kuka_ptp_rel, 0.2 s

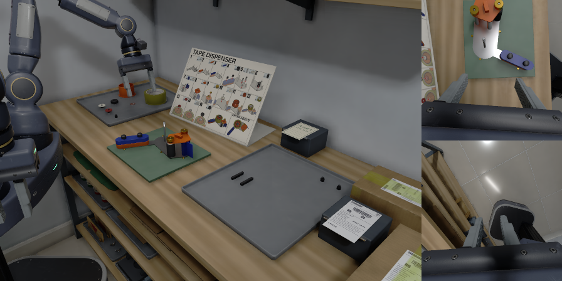R joints -67 17 -104 103 0 69 34, 336 -399 231, 0 0 -100, -94 -34 0, 30. L joints 31 8 10 106 2 54 -79, 419 317 183, 22 -31 -92, -82 -57 0, 83. Torso joints 480. Base. Camera 664 -846 607, 0 88 -47, 100 0 0

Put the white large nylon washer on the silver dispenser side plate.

R: PTP_REL {A1 0.07, A2 -0.01, A3 0.09, A4 -0.02, A5 -0.01, A6 0.00, A7 0.03}
L: PTP_REL {A1 2.09, A2 -2.98, A3 -2.77, A4 3.34, A5 -1.65, A6 -2.18, A7 3.00}
L: GRIP(79.0)
